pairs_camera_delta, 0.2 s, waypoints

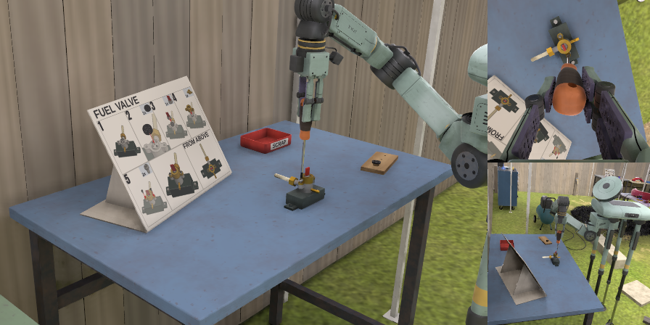R 151 -123 1439, -4 94 35, 42 33 -84, 32. Base. Camera 631, 3 -94 -35

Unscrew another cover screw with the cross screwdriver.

position x=+0 y=-1 z=+0 rotation rx=+0.0 ry=-0.1 rz=+0.0 grip=-32 | base forward=+0 left=+0 turn_left=+0.0
